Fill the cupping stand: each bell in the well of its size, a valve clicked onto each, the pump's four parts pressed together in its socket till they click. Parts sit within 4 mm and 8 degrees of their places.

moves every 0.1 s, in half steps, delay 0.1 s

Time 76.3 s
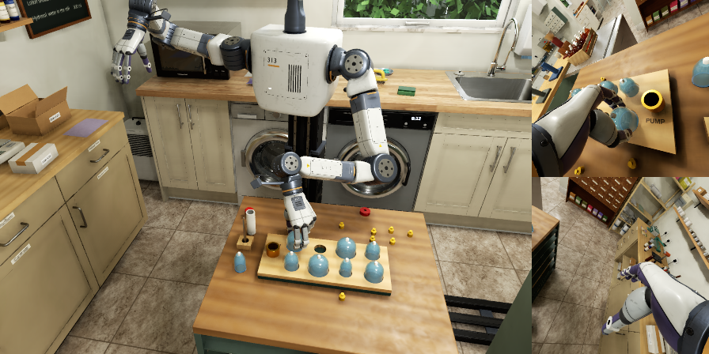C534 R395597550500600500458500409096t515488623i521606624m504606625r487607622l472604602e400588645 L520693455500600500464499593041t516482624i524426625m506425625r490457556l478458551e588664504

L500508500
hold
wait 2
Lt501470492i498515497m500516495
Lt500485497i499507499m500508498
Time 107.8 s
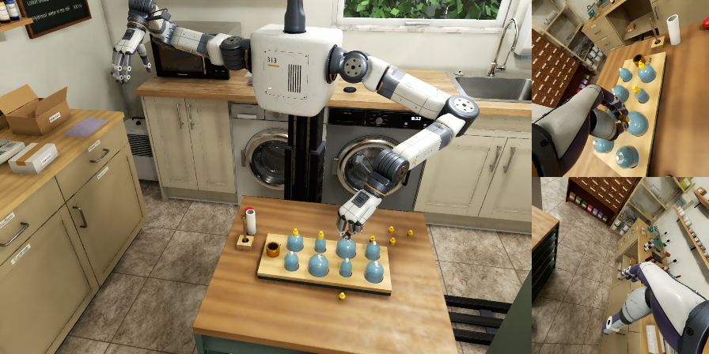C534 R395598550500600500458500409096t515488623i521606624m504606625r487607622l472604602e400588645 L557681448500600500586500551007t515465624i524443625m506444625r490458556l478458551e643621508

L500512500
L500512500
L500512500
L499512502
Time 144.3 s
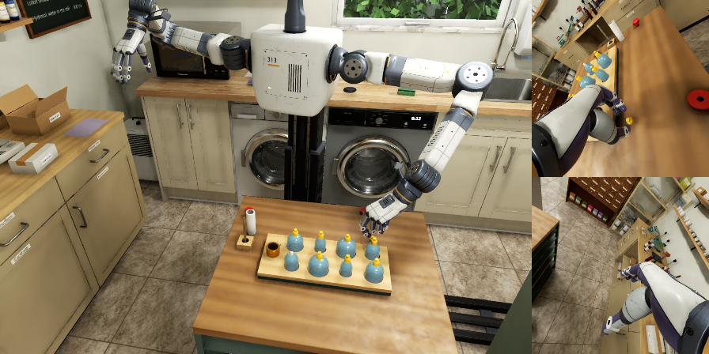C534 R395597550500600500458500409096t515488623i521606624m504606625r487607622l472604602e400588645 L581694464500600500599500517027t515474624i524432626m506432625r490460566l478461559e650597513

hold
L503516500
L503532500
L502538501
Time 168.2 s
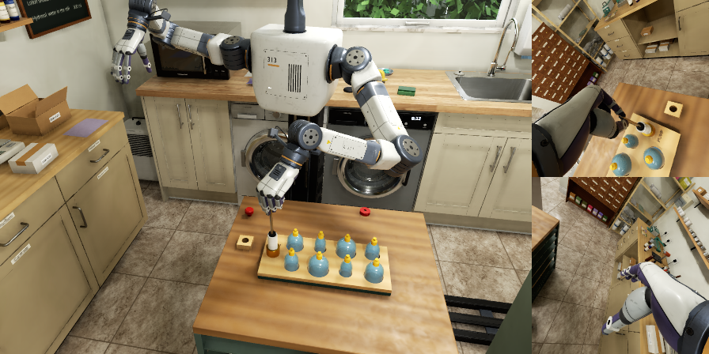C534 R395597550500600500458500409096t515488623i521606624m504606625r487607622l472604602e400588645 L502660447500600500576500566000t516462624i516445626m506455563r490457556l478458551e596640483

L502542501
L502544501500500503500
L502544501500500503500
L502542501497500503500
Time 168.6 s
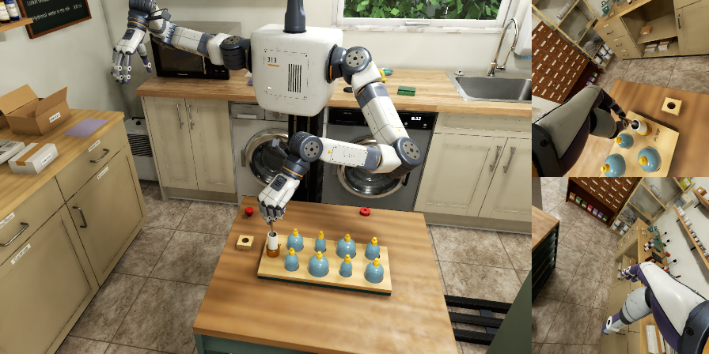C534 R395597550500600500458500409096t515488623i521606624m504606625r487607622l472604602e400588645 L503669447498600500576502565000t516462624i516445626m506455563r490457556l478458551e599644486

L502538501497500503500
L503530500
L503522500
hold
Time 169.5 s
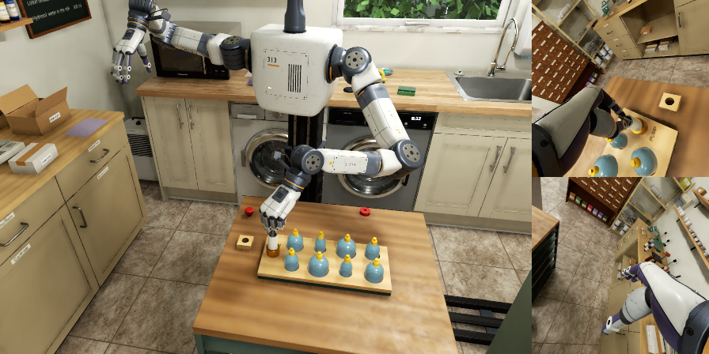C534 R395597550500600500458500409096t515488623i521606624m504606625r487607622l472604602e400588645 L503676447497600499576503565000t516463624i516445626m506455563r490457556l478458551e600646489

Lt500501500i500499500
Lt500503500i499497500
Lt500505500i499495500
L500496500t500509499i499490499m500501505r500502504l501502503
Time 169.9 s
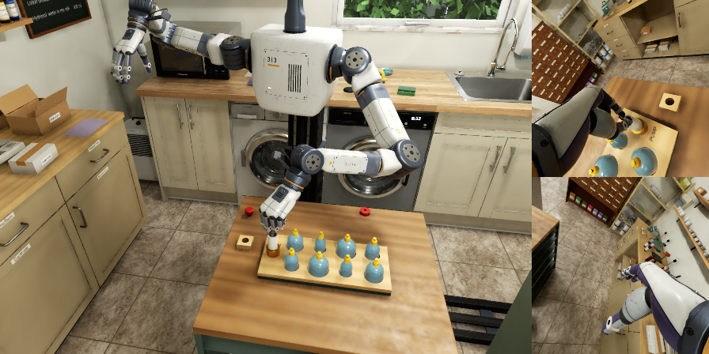C534 R395597550500600500458500409096t515488623i521606624m504606625r487607622l472604602e400588645 L503676447497600499576503565003t515466624i516442626m506455563r490457556l478458551e600646489

L500484500t500506500i499492500m500501504r500501504l500501503
L500468500i500496500m500501507r500502507l500502505
L500460500m500500504l500501503
L500462500m500499504r500500503
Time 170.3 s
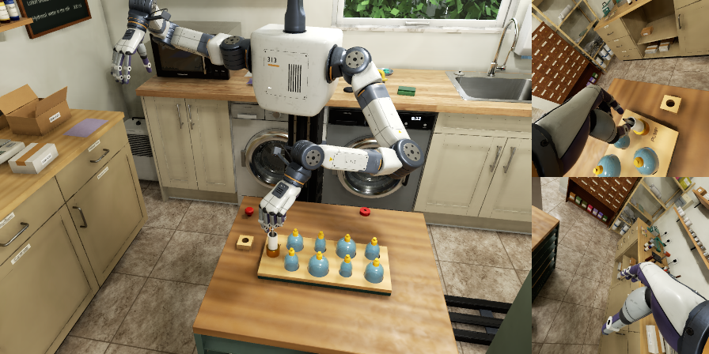C534 R395597550500600500458500409096t515488623i521606624m504606625r487607622l472604602e400588645 L503670447497600498576503565012t515472624i515434626m506456570r490460563l478460556e600644487

L500478500m500500502r500500502l501500502
L500492500m500500502r500500502
Lm500500502
L500500500m500500502r500500501l500500502
Lr500500501
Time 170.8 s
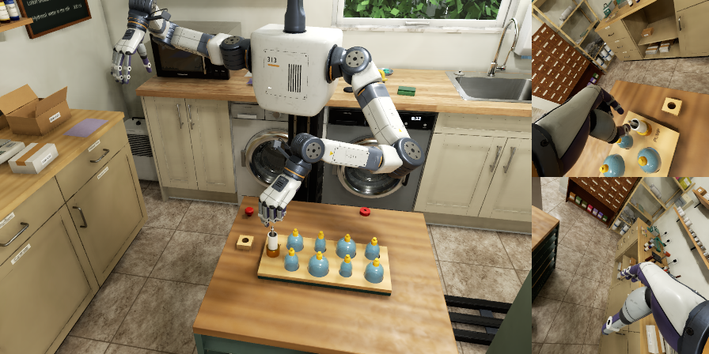C534 R395597550500600500458500409096t515488623i521606624m504606625r487607622l472604602e400588645 L503667447497600499576503565012t515472624i515435626m507456573r490460565l479461559e599643487

Lt500504501i500494501m499500505
Lt499516502i500483502m499495523
Lt500530501i502470501m498473544
Lt500534498i506470498m498449544
Lt500524496i508478496m500446526
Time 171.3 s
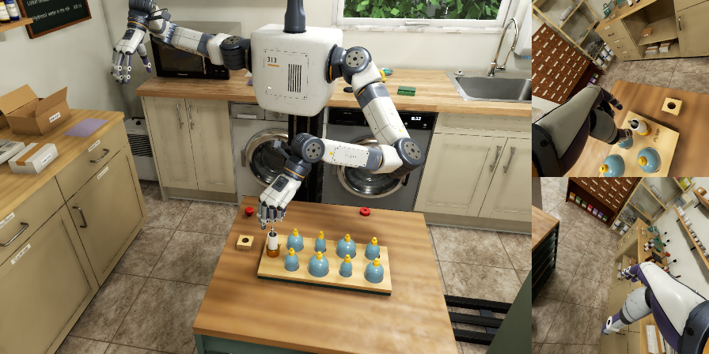C534 R395597550500600500458500409096t515488623i521606624m504606625r487607622l472604602e400588645 L503667447497600499576503565053t515494627i516410628m504442610r490460566l478461560e599643487

Lm503468507
Lm502484500
hold
hold
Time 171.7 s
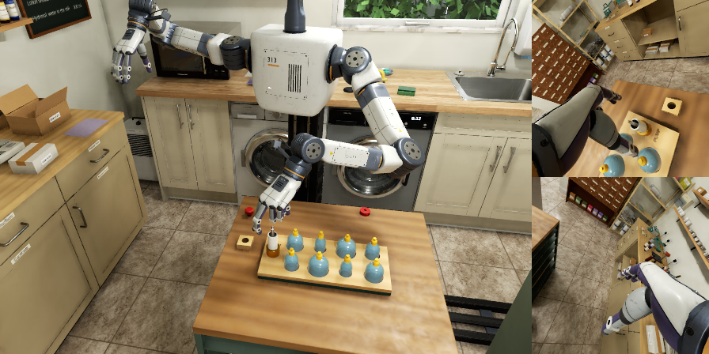C534 R395597550500600500458500409096t515488623i521606624m504606625r487607622l472604602e400588645 L503667447497600499576503565096t515512623i523399626m506396626r490460566l478461560e599643487

hold
hold
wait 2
L529498519500502500500t500485502i500507500m500509500
L557500537500506500500t500483502i500509500m500512500
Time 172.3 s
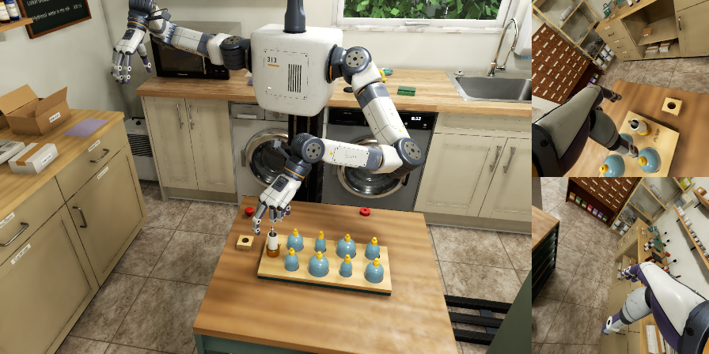C534 R395598549500600500458500409096t515488623i521606624m504606625r487607622l472604602e400588645 L505667449497600499576503565096t515508624i523400626m506396625r490460566l478461560e602643487

L580512551500510500500t500485501m500512500
L589524558501512498500t500489500i501508499m500512500e605470545
L594532562501512498500t500489500i501510500m500512500
L592534561501514498500t500494500i500511500m500512500
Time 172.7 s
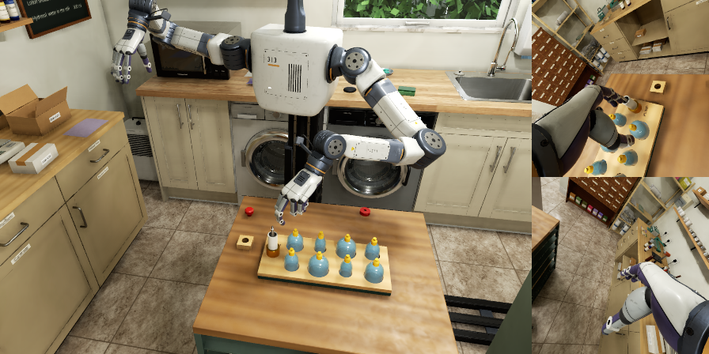C534 R396597550500600500458500409096t515488623i521606624m504606625r487607622l472604602e401587645 L523671460497600498581503559061t515490625i524413626m506413625r490460566l478461560e623637497

L590534561501514498500t500496500i500510500m500510500
L589534558501514498500t500498500i500504500m500505500
L591534560501514498500t500498500i500504500m500503500
L591534560503512500500t500497500
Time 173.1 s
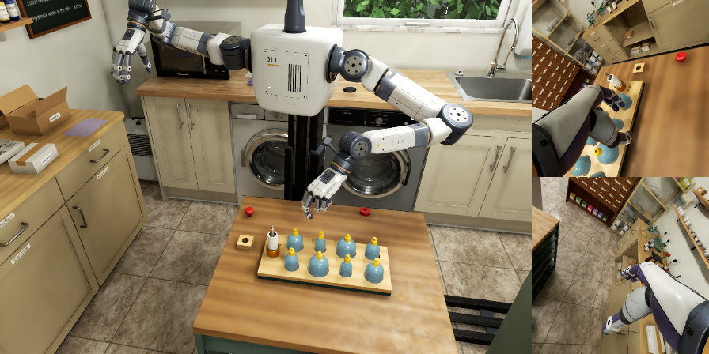C534 R395597550500600500458500409096t515488623i521606624m504606625r487607622l472604602e401587645 L542679472498600499586502550048t515486625i524422626m506422626r490460566l478461560e643620508

L591534560501512498500i500503499m500503499
L591534560501514498500t501493499i500505499m500505499r500500498l501500498
L591534560501514498500t500499500i500499500m501500500r500501500l501500500
L589532558501514498500r500500501
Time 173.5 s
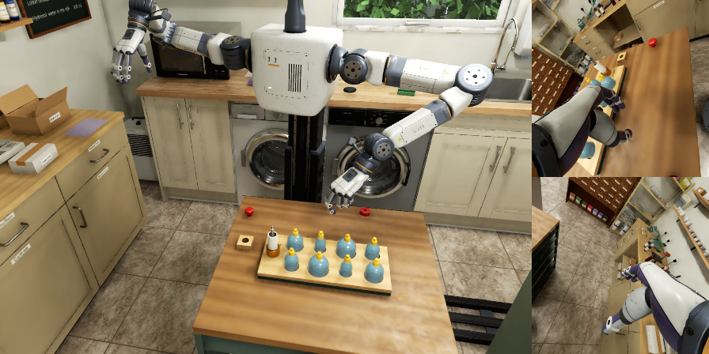C534 R395597550500600500458500409096t515488623i521606624m504606625r487607622l472604602e401587645 L561686485499600499591501542039t515481624i524426625m506426625r490460565l479461559e650592513

L590534561501514498500i500498500r500500501
L589536558501512498500m500499500
L576538550503508500500
L558540540503504500500
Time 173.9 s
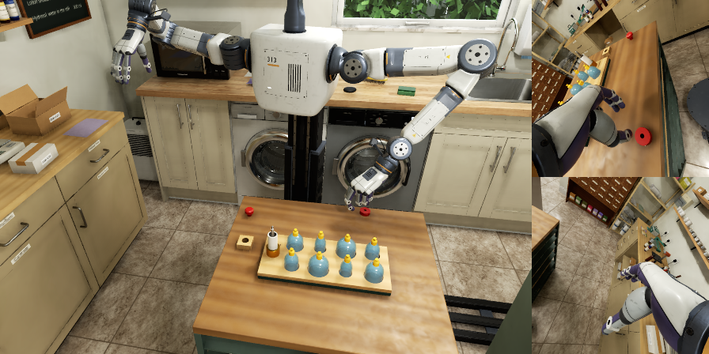C534 R395597550500600500458500409096t515488623i521606624m504606625r487607622l472604602e401587645 L579693496500600500594500534044t515483625i524424625m507424625r490460566l479461560e651581519

L531528526501502498500
hold
L500504503
hold
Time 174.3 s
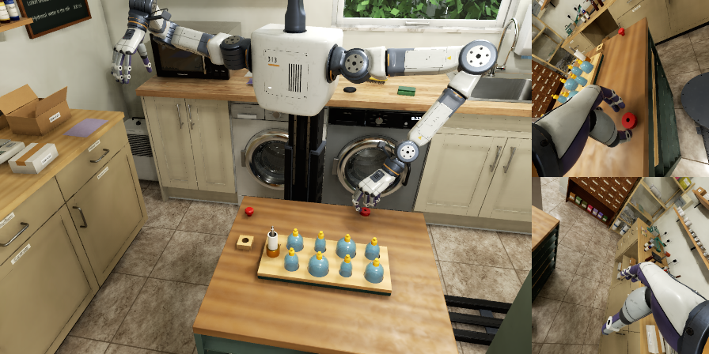C534 R395597550500600500458500409096t515488623i521606624m504606625r487607622l472604602e401587645 L583696499500600500594500533044t515483625i524424625m507424625r490460566l479461560e653583522

hold
L502518501
L502536501
L501530498
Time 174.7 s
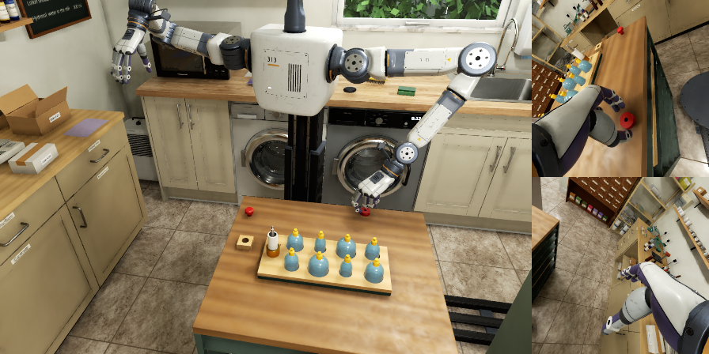C534 R395597550500600500458500409096t515488623i521606624m504606625r487607622l472604602e400587645 L583700499500600500594500534044t515483625i524424625m507424625r490460566l479461560e653587522

hold
L500500500500500500500
hold
Lt500493499i500505500m500506500
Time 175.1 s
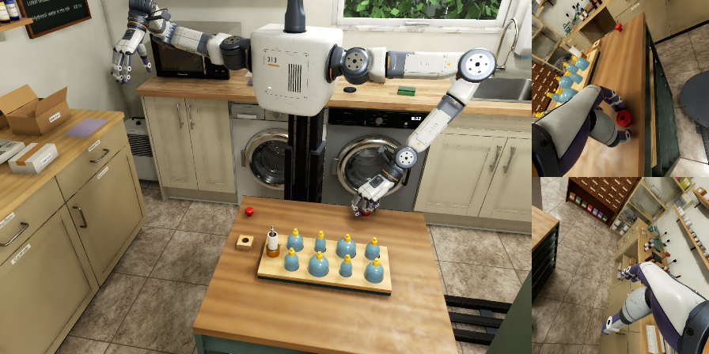C534 R395597550500600500458500409096t515488623i521606624m504606625r487607622l472604602e400587645 L583701499500600500594500533044t515483625i524424625m507424625r490460566l479461560e653588522

L500502500t500487499i500511500m500512500
Lt500488500i500511500m500512500
Lt500490500i500511500m500511500
Lt501496499i499501500m499501499
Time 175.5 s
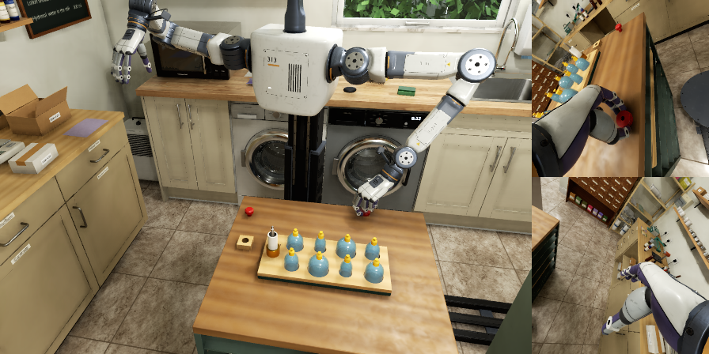C534 R395597550500600500458500409096t515488623i521606624m504606625r487607622l472604602e400587645 L583701499500600500594500533028t514476625i524433626m507433626r490460566l479461560e653588522

Lt502484495i498505498m499505497r500500497l500500498
Lt503473490i498509496m499510494
L500502500t503473491i499512496m500512495r500500497l500500497
L497498497t503473490i498516495m500515494r500500497
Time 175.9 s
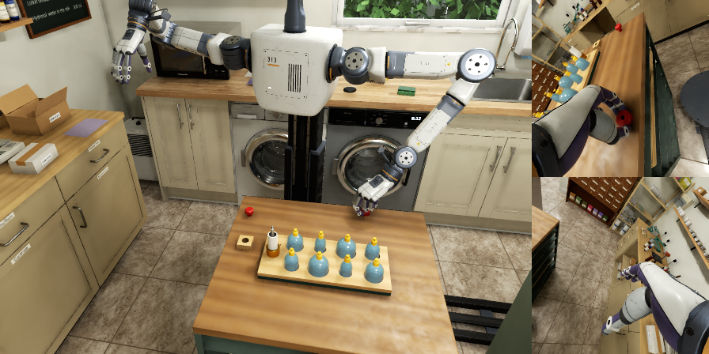C534 R395597550500600500458500409096t515488623i521606624m504606625r487607622l472604602e400587645 L583702499500600500594500533026t515473624i524431625m506433625r490460563l479461557e653588522

L486480491t502474491r500500497l501499498
L473460483m499514495r500500497l501499498
L455456470r500500497l500499498e488480474
L438462459e489506473
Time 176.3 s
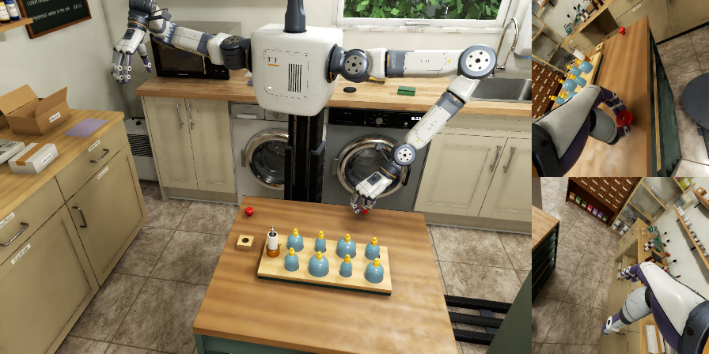C534 R395597550500600500458500409096t515488623i521606624m504606625r487607622l472604602e400587645 L578695496500600500594500534026t515473624i523432625m506434625r490460560l479459554e651585518

L427466453r500499497l500500498e490530474
L421464448499498502500e492550478
L417462444l500499498
L415460443
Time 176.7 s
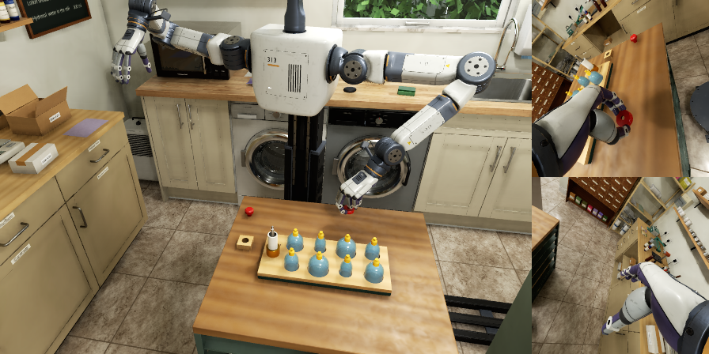C534 R395597549500600500458500409096t515488623i521606624m504606625r487607622l472604602e401587645 L562688485500600500594500534026t515473624i523432625m505434625r490459557l478459552e650595514

L414460444r500499499l500499499
L414460444
L415462443
L417464444500498500500t502473490r499498499l500500499
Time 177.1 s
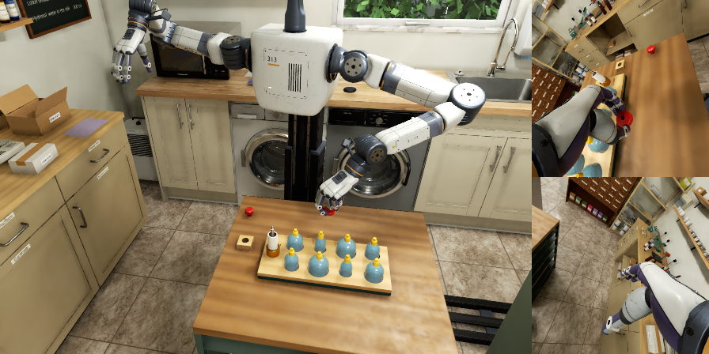C534 R395597550500600500458500409096t515488623i521606624m504606625r487607622l472604602e401587645 L544680474500600500594500534026t515473624i523432625m505434625r490458556l478458551e643618508

L415462443
L415464445
L415464445
L414462444
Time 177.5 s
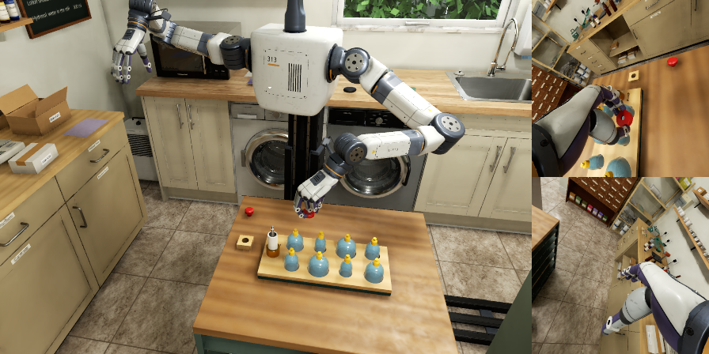C534 R395597550500600500458500409096t515488623i521606624m504606625r487607622l472604602e401587645 L526672462500600501594500535025t514473624i523432625m505434625r490457556l478458551e626634497

L415464443
L415466445
L424478450499498502500
L439500460
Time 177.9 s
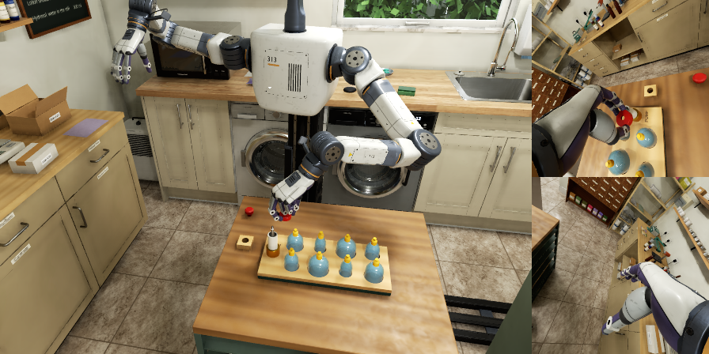C534 R395597550500600500458500409096t515488623i521606624m504606625r487607622l472604602e401587645 L509666451500600500594500535025t514473624i523432625m505434625r490457556l478458551e606638486

L462514477
L485510490
hold
hold
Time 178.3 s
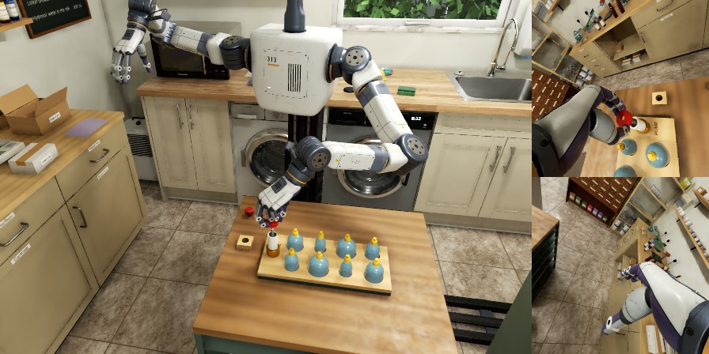C534 R395598550500600500458500409096t515488623i521606624m504606625r487607622l472604602e401587645 L504668448499600500594501535025t514473624i523432625m505434625r490457556l478458551e601639485

L500500500
L498502499
L498508499
L501512498
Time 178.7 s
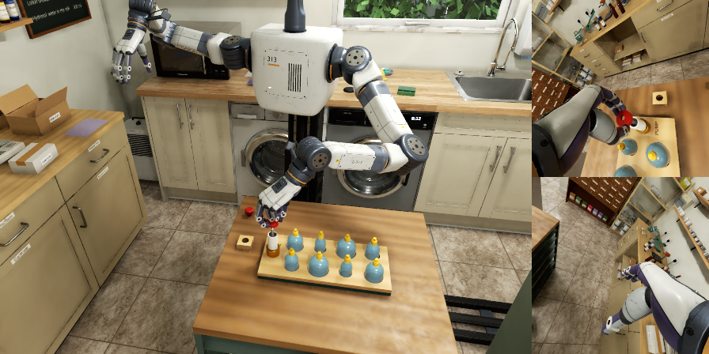C534 R395598550500600500458500409096t515488623i521606624m504606625r487607622l472604602e401587645 L504668448499600500593501536025t514473624i523432625m505434625r490457556l478458551e601640485

L501512498
L501510498
L500512500
L500512500
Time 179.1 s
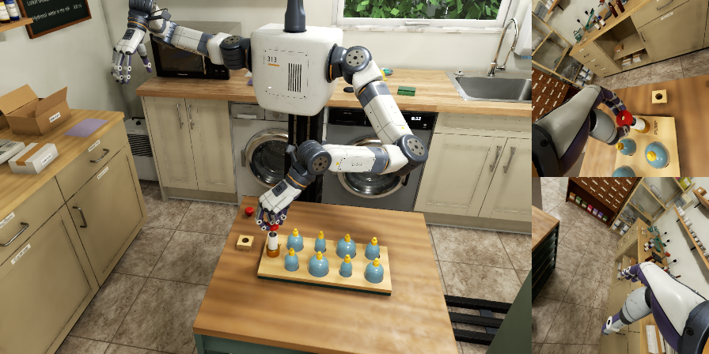C534 R395597550500600500458500409096t515488623i521606624m504606625r487607622l472604602e401587645 L504671447499600500593501535025t514473624i523432625m505434625r490457556l478458551e601641485

L500512500
L500512500497500503500
L502512501495500512500
L506508502492500522500
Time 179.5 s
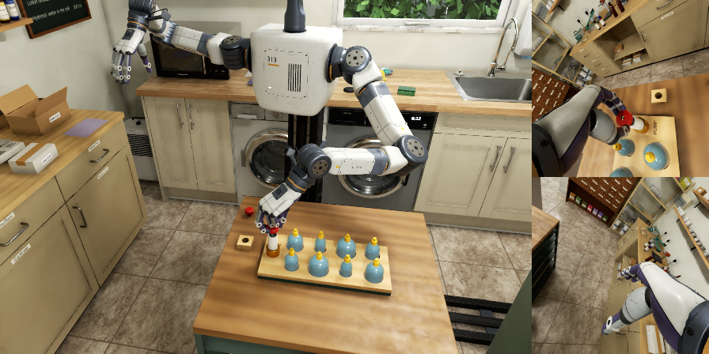C534 R395598550500600500458500409096t515488623i521606624m504606625r487607622l472604602e401587645 L504673448496600499593505535025t514473624i523432625m505434625r490457556l478458551e603642487

L510504503490500528500
L512502505487500531500t501473491
L510502503487500531500
L507504504487500531500
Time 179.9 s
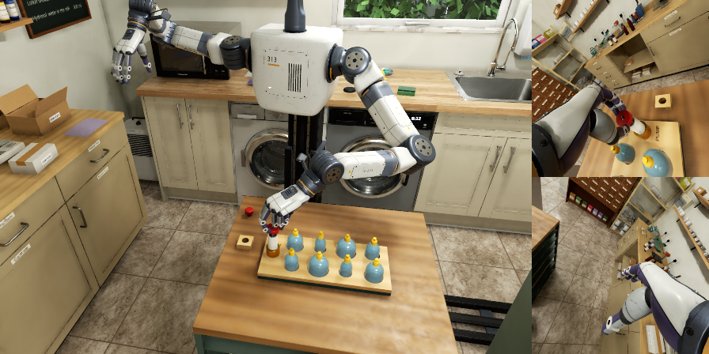C534 R396597550500600500458500409096t515488623i521606624m504606625r487607622l472604602e401587645 L505674448475596490590527534025t513473624i523432625m505433625r490457556l478458551e612645495

L505504504489500529500
L504504501492500519500
L503506500
L500508500t504473491
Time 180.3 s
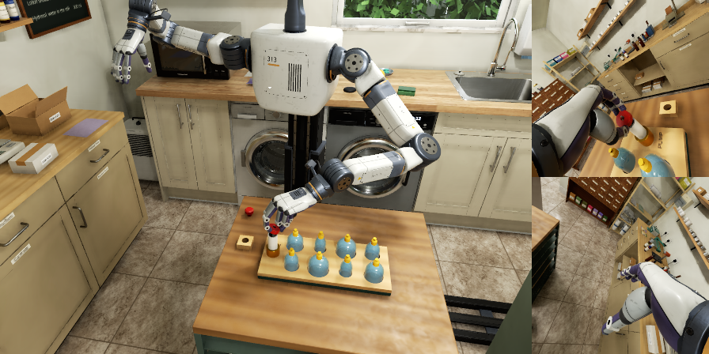C534 R395597550500600500458500409096t515488623i521606624m504606625r487607622l472604602e401587645 L505674448462591485585541532025t512473624i523432625m505433625r490457556l478458551e617646500

L500508500501500498500
L498504499505500491500
L498502499507500482500
L497500500507500482500t505473490
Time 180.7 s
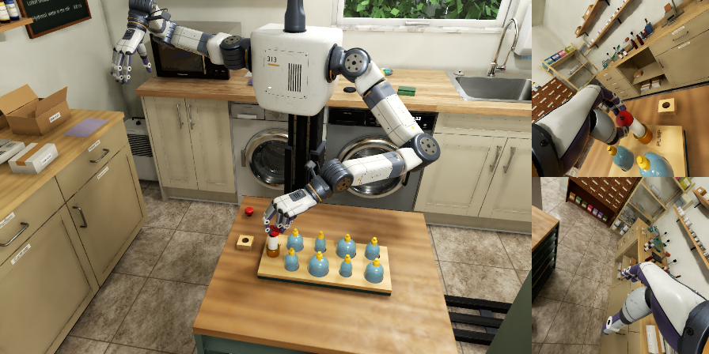C534 R395597550500600500458500409096t515488623i521606624m504606625r487607622l472604602e401587645 L505675448467594488588535533025t512473624i523432625m505433625r490457556l478458551e615646498

L499502502507500485500
L502506501
L503508500501500496500
L503508500
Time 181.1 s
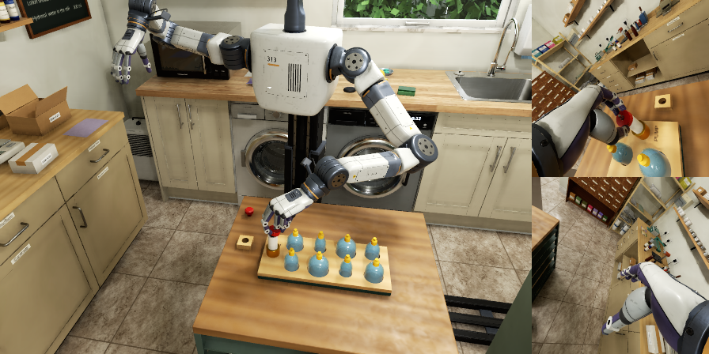C534 R395598550500600500458500409096t515488623i521606624m504606625r487607622l472604602e401587645 L506677448474596490590528534025t514473624i523432625m505434625r490457556l478458551e613646496

L500504500
L497504500
L494502498
L493502496
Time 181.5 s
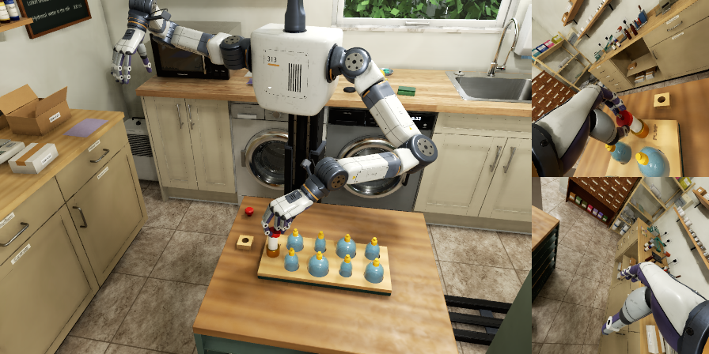C534 R395597550500600500458500409096t515488623i521606624m504606625r487607622l472604602e401587645 L505678448474596490590527534025t514473624i523432625m505434625r490457556l478458551e613646496

L493500496
L494500498500500497500
L494500498504500493500
L493500499507500482500
